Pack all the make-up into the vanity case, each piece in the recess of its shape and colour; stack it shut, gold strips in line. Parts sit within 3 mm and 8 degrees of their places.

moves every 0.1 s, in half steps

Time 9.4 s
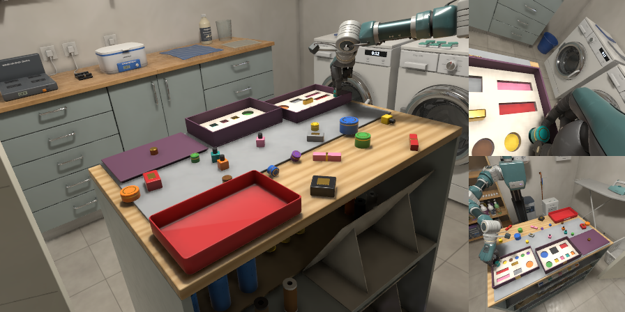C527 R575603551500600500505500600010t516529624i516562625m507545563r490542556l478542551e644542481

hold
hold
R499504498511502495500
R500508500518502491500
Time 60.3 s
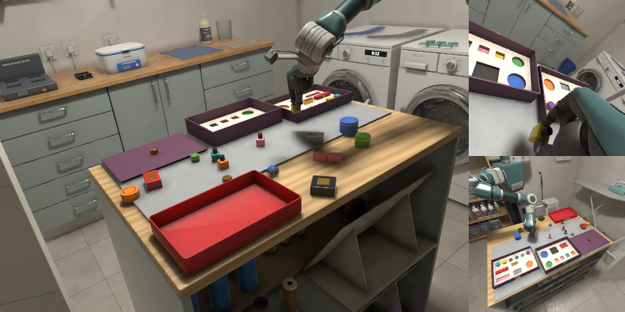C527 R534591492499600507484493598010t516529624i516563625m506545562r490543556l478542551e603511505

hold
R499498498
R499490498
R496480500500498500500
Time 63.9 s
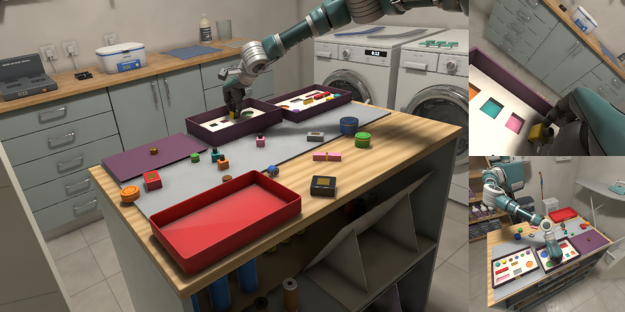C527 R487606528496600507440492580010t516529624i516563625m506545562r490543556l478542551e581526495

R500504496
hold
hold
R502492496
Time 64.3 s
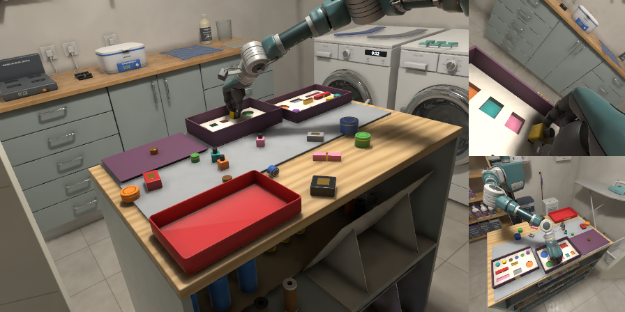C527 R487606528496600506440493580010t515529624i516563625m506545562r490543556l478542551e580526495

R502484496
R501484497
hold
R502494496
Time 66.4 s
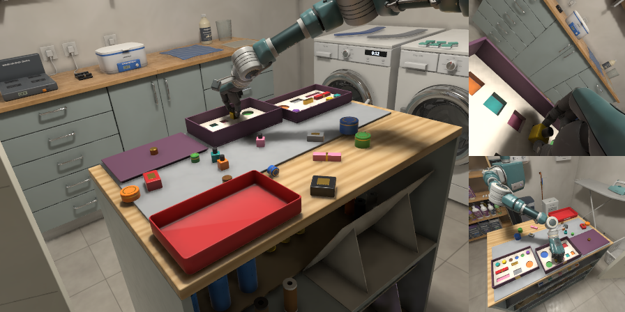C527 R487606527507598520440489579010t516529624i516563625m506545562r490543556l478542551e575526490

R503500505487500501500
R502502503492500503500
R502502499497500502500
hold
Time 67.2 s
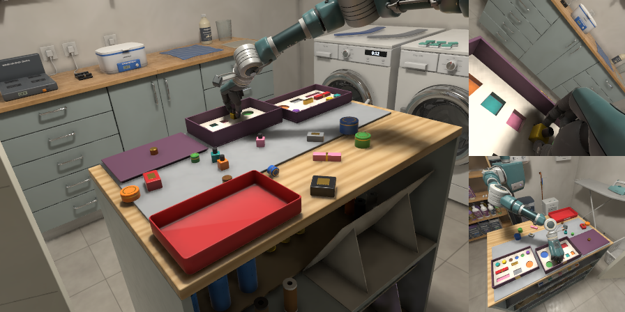C527 R487607528506599513440493580011t516528624i516563625m506545562r490543556l478542551e576527491

R503496493t500499500i500501500
R503488493t500498500i500502500
R504476495
R506460491500502500500
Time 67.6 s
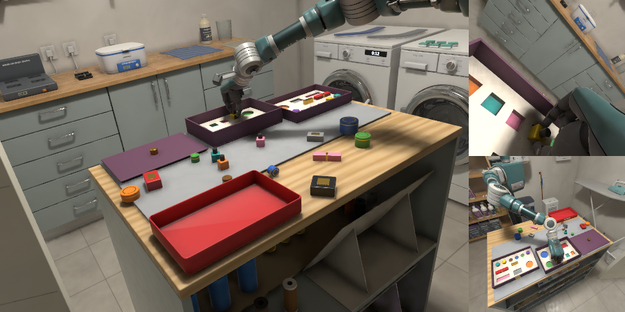C527 R487605527506599513440493580014t515526624i516565625m506545562r490543556l478542551e576526492

R514448484500506500500i500501500m500499503r500499502l500499502
R532448461498514501500i500502500m500498507r500497504l500499503
R550458434497522502500m500498507r500498506l501498505
R564474418497526502500m500498505r500499504l501499503
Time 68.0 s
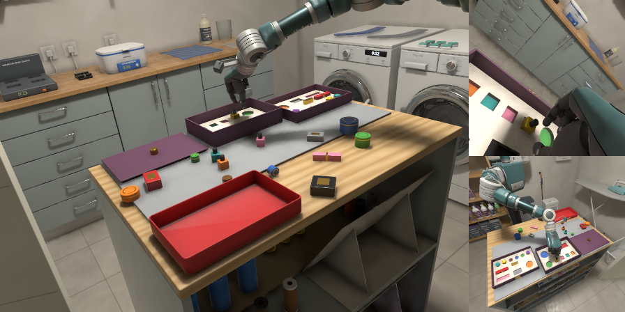C527 R491596522506599512445493584014t515526624i516567625m506543567r490541559l478541553e582517496

R570488412495528503500m500499504l501498504
R570498409494530502500i499501500m500500502r500500502
R570504409494530502500m500500502r500500502l501499503
R570506409497528502500t500499501m500501502r500500502l500500502e506490501
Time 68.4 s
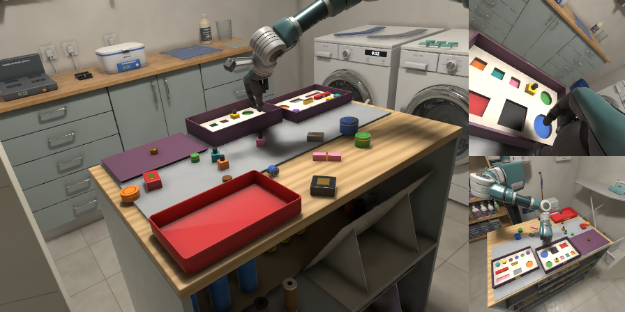C527 R507594502506600507466495594014t515526624i515569625m506542572r490540563l479539558e587513498

R570510409497528502500r500500502
R571510407497530502500r500500502
R569512408497530502500m500501501
R570514409497528502500
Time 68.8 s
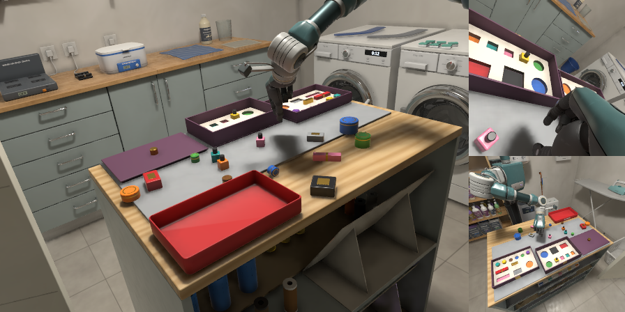C527 R522596485504600504485496599016t515525625i515569625m507543573r490540566l478539559e587513498

R570516409495528503500
R572518408495528503500
R570520409497528502500
R565520413498528504500
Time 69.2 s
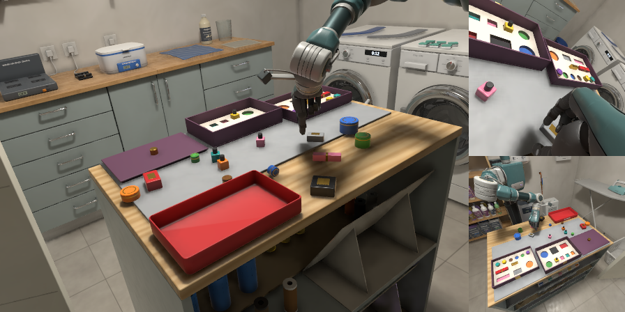C527 R536599467502600501505499600016t515525625i515569625m507543574r490540566l478539559e584517497

R559520419498526504500e467516478
R551522431498522501500e461500473
R540522448500516500500e470506479
R524520468498510501500e481510486
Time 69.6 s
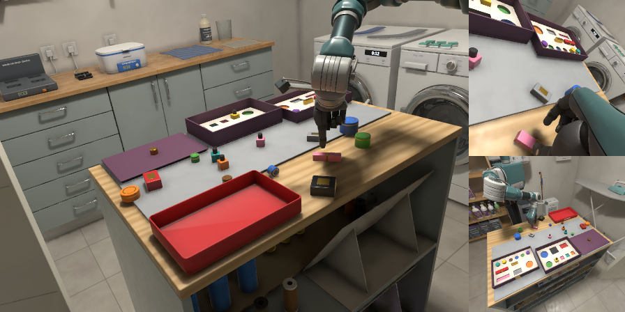C527 R547603454499600501520499598016t515525625i515569625m507543574r490540566l478539559e577519492

R512522485e491518497
R502512496
hold
hold
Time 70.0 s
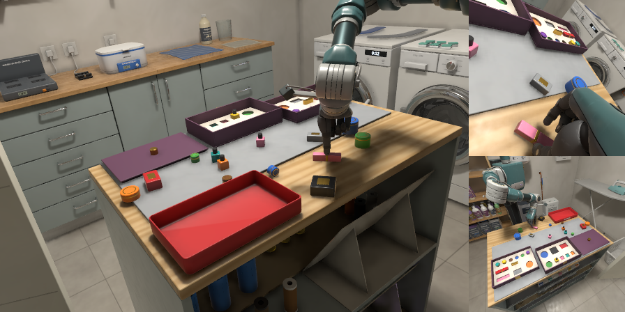C527 R548606452499600500522500598016t515525625i515569625m507543574r490540566l478539559e576522491

hold
R501504497
R502508499
R502516499
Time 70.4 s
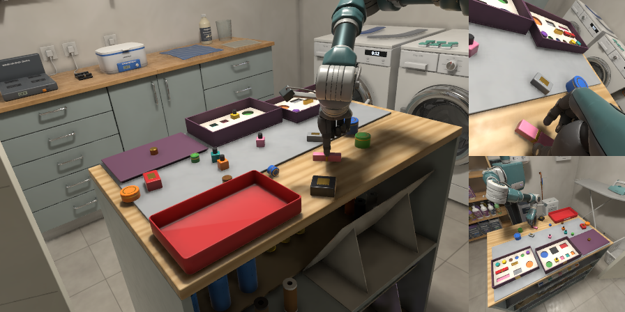C527 R548607452500600500522500598016t515525625i515569625m507543574r490540566l478539559e576522491

R502520499
R502520496
R501516497
R501510497
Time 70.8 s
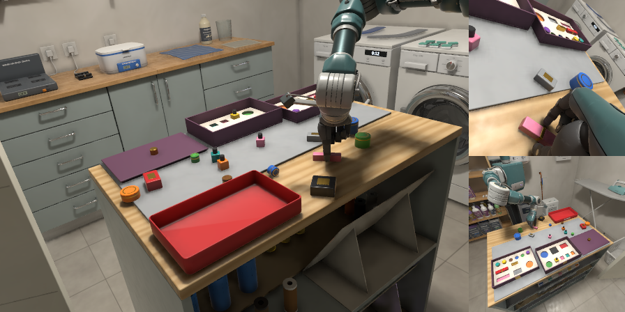C527 R548611452500600500522500598016t515525625i515569625m507543574r490540566l478539559e575525491

R502508499
hold
hold
hold
Rt500507500i500496501
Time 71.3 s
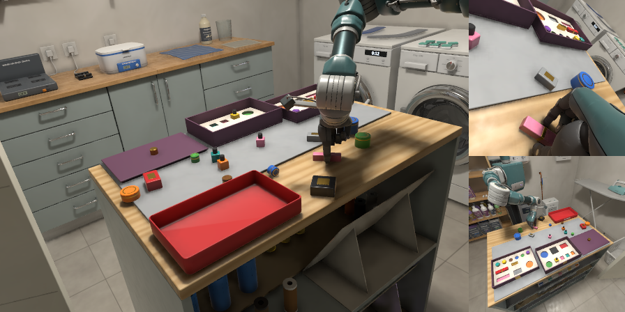C527 R548612452499600500522500598016t515525625i515569625m507543574r490540566l478539559e575525491

Rt500511500i501490501
Rt500506499i501489500
Rt500506499i501493499
hold
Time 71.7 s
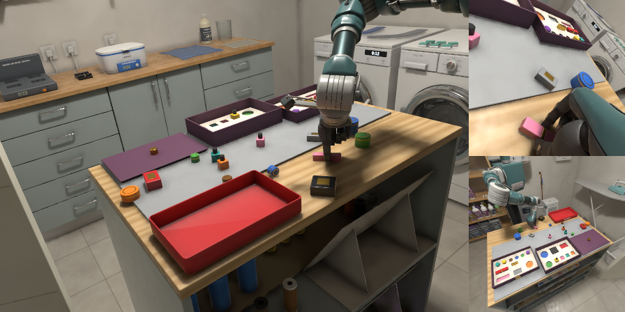C527 R548612452499600500522500598006t515531625i516561626m507544574r490540566l478539559e575525491

Rt501510498i501493498m500500498r500500498l501500499
Rt501513496i502488496m500500497r500500497l501500497
Rm500500497
R501494497t501513496i502487496m500500497r500500497l501500497
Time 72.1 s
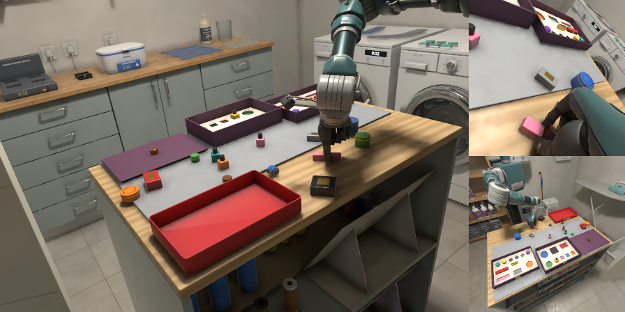C527 R548612452500600500522500598004t515533624i516561626m507544571r490540563l479539557e575525491

R501484497m500500497r500500497l501501497
R502472506500498500500m500500497
R503464527500494500500m500500497r500500497l500500498
R506460553500488500500m500500497l500500498
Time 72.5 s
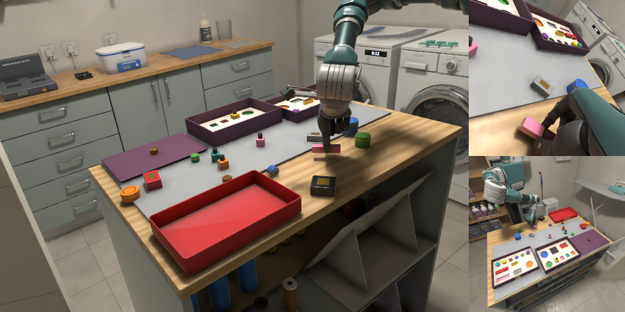C527 R549606456500600500519501598004t515533624i516561626m507544567r490540560l479540554e578522493

R510464582500482500500m500500497r500501497l500500498
R512470599500478500500
R512474611502476499500m500500497r500501498l500501499
R512476611502476499500e616480544
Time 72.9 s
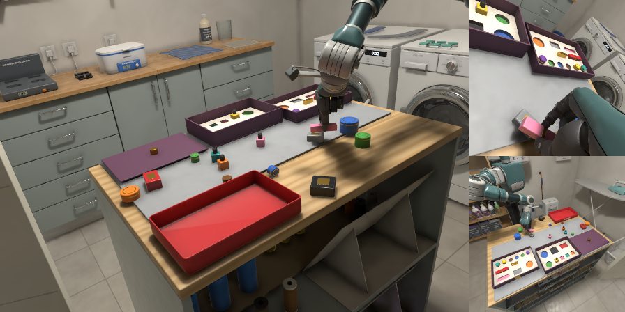C527 R550600477500600499504501600004t515533624i516561626m507544564r490541557l479540552e597513503

R512478614502476499500e629500541
R513482613502476499500m500501499r499501499l500501499e633520533
R514484614502474499500
R513486616501474502500
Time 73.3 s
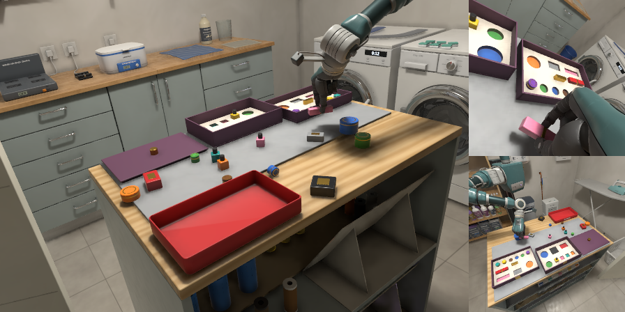C527 R552597501500600499486501599005t515533624i516561626m507545563r490542556l478541551e622515510

R512486614501476502500e599516503
R512490614502476499500e587522498
R513492616502476499500e571516495
R513494616501474502500e559510493
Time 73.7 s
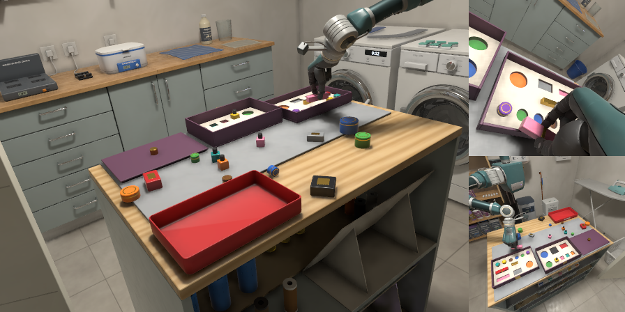C527 R554595526501600499469501595005t515533624i516561626m507545562r490542556l478542551e639518510

R513494616501474502500
R513498616501474502500
R510500615501476502500
R509506611500476500500
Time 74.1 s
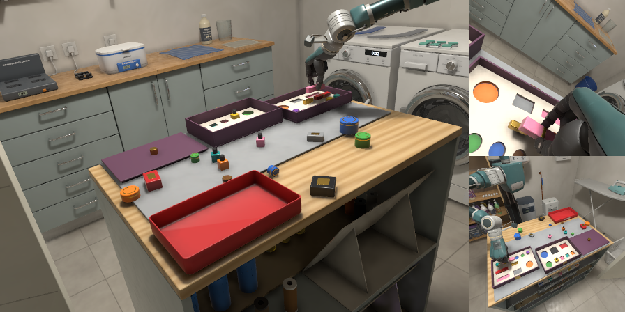C527 R557595550500600500452500588005t515533624i516561626m507545562r490542556l478542551e646519509

R510512603500478500500
R508520586501480502500
R504528562501484502500
R501532535501490502500
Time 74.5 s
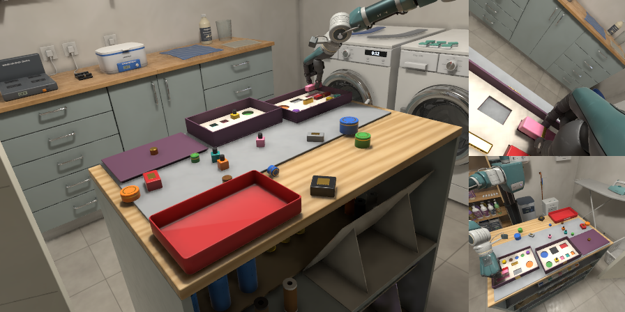C527 R558600567500600499441501581005t515533624i516561626m507545562r490542556l478542551e642521510

R500528514t502512496r500501500e475504502
R500518500
R500506496
hold
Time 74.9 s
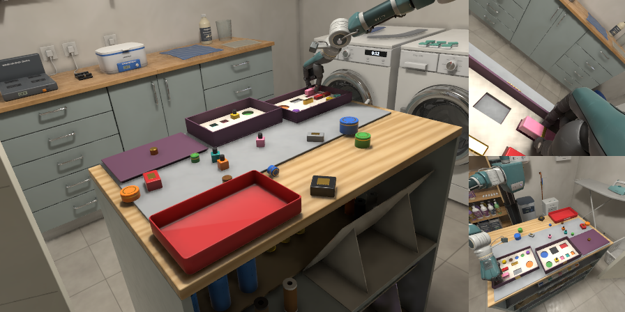C527 R558604568500600500441500580005t516533624i516561626m507545562r490543556l478542551e639521510

hold
hold
R502502496507500507500
R504504495511500514500
R506504494514502517500
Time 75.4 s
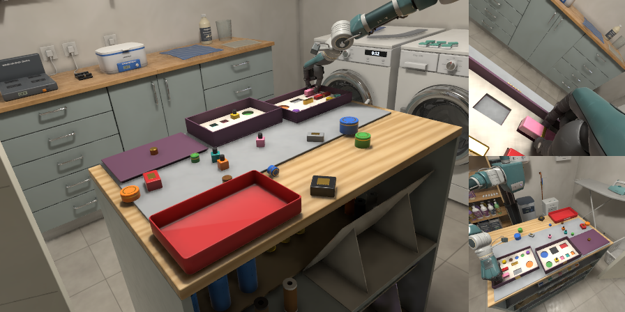C527 R558604568497600503441496580005t516533624i516561626m507545562r490543556l478542551e641522510

R503504493512502518500
R501504494508500512500
R502506496503500505500
R505504497e503510498
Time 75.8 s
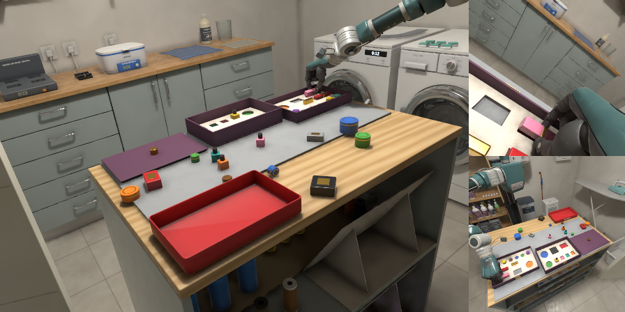C527 R558606568487599509442485580005t516533624i516561626m507545562r490543556l478542551e645524509

R507504496500500500500
R505502497497500495500
R499500498492500488500
R496500500491500487500
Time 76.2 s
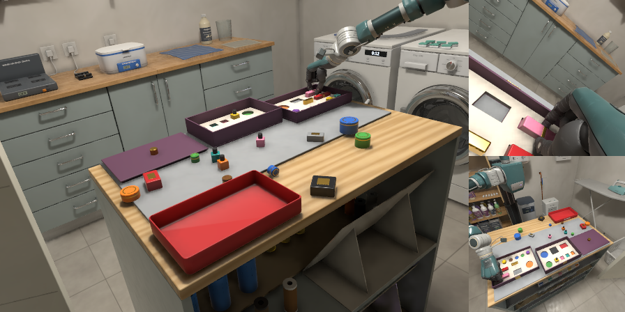C527 R559606568490599507442489581004t516534624i516561626m507545562r490543556l478542551e644524509

R494500499492500488500
hold
hold
R501498497
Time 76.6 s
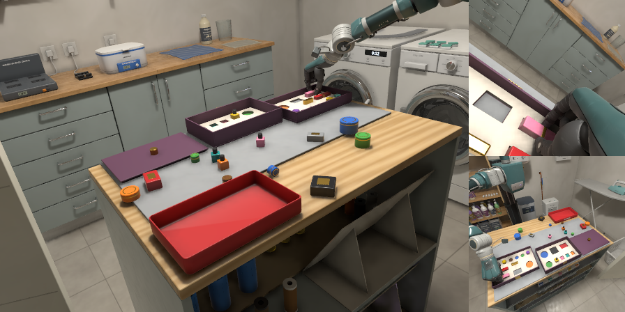C527 R558607568496600503441495581004t516534624i516561626m507545562r490543556l478542551e641523510

hold
Rt501509498i501490497
Rt500503499i500497499
Rt500499500i500501500
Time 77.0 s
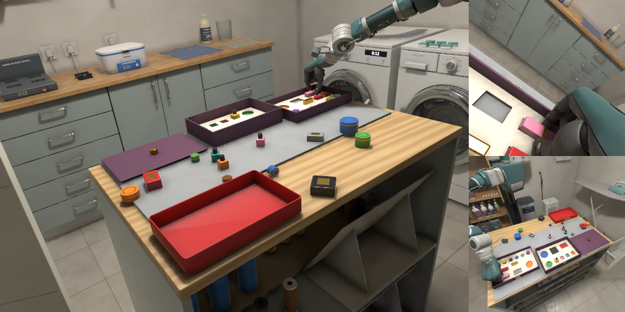C527 R558607568495600503441495581005t516533624i515562626m507545562r490543556l478542551e641523510

Rt500499500i500501500
Rt500498500i500502500
Rt500497500i500502500
Rt500496500i500503500
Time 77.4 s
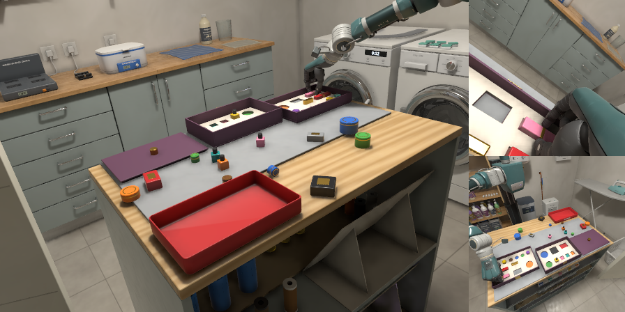C527 R558607568495600503441495581009t515531624i516565626m507545562r490543556l478542551e641523510

Rt500496500
hold
Rt501497500
hold
R501498494
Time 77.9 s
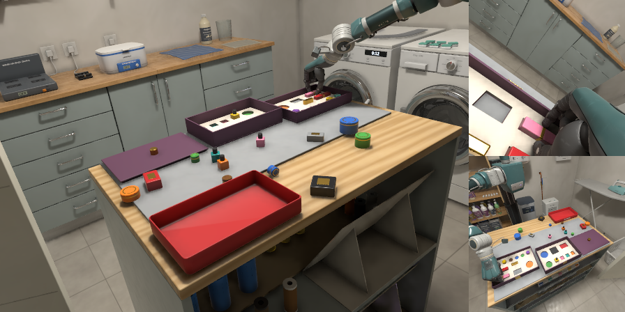C527 R558607568495600503441495581013t516527624i516566626m507545562r490543556l478542551e641523510

R503496493
R503488493
R501478494t500501500m500499502r500499502l500499501
R497462488498504501500t499501500m500499506l500499504
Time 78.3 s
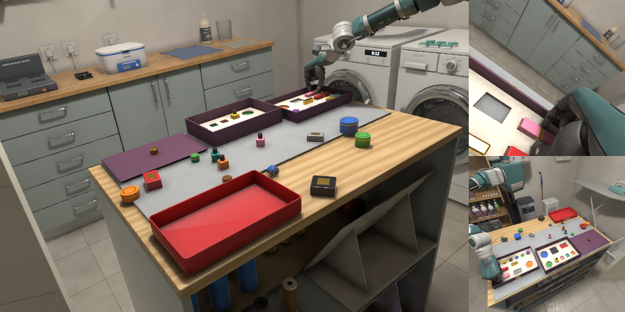C527 R558604567495600503442495581013t516527624i516566626m507544564r490542557l478541551e642523509

R494452475496510505500i500499499m499500507r500498506l500499503
R484456446494518509500r500499504l501499505
R477470420490528511500m500500502
R470484402490534514500i499500500m500500502r500500502l500500503
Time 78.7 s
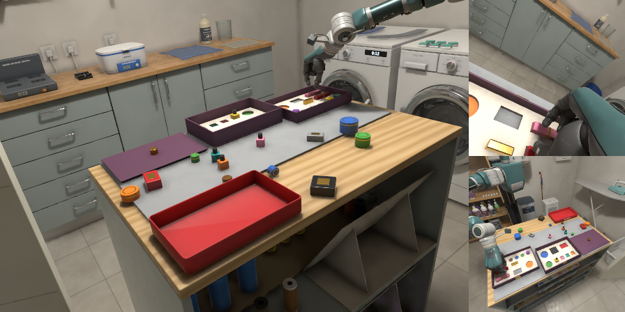C527 R555596556489599499455496589012t515528624i516566625m506544570r490541562l478540557e646522509

R469492396489534516500m500500502r500500502l500500502
R468498395490534518500m500500502r500500502
R469502396492534517500m500500502r500500502l501500501e476500504
R468504395492534517500i500499500m500500502r500500502l501500501e464498507
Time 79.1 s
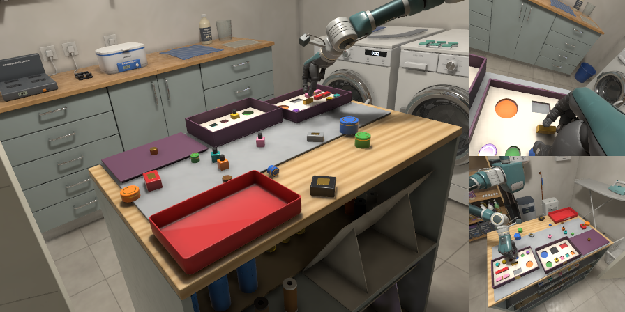C527 R548596534477597497478498598012t515528624i515566625m506544572r490541564l478540558e645522509

R468504395495536518500m500500502
R469506394495536518500m500500502l500499501
R469506394495534518500
R468506395496534519500
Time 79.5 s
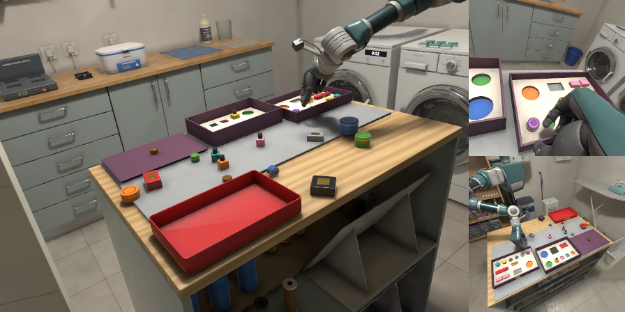C527 R541597513465594501503500600012t515528624i515566625m506544574r490541565l478539560e634523510

R468506395499534520500e411516498
R468506392500536519500e401518495
R468506392500536519500e393526486
R468508392500534519500e389534476
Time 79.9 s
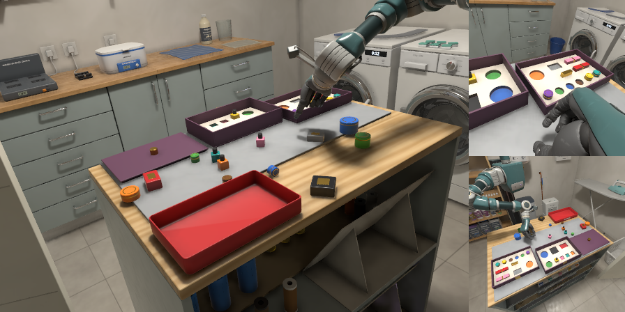C527 R535598492454588511528503596012t515528624i515566625m506544574r490541565l478539560e614528509

R467508393503534519500e379530464
R467508393505536518500e365512449
R466508391505536518500e360498434
R466508391506534517500e359492415
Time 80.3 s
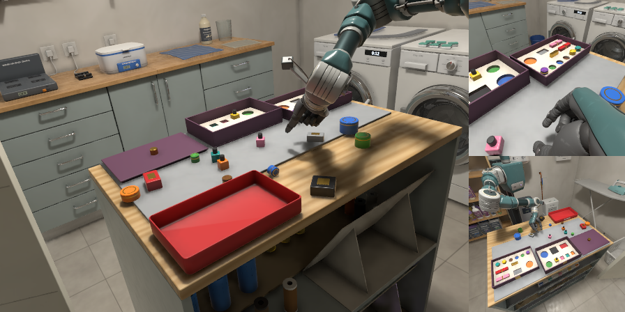C527 R528600471447581526550505586012t515528624i515566625m506544574r490541565l478539560e587531498

R468508392506534517500e367488400
R467508393509536518500e378490388
R467508393508536516500e392494377
R467510397510532515500e409496373
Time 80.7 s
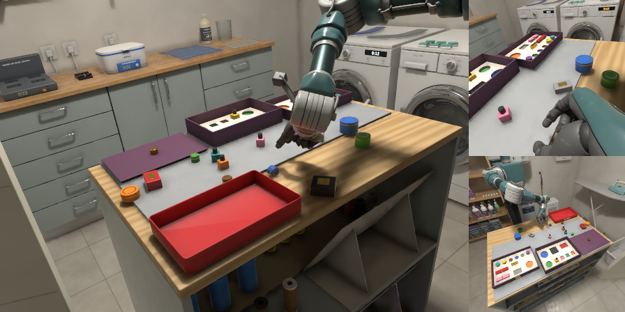C527 R521602450447573544570507572012t515528624i515566625m506544574r490541565l478539560e561529476

R470512405509530513500e433510389
R475512421508526512500e458532413
R483512437505520508500e474532434
R489512462503512505500
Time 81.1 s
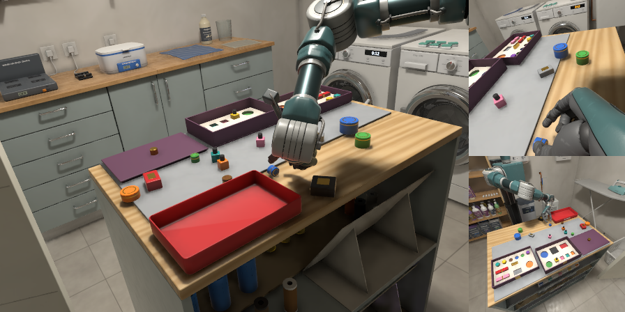C527 R517604435451566557580509559012t515528624i515566625m506544574r490541565l478539560e551534456

R494514480502506503500
hold
R502504499
hold
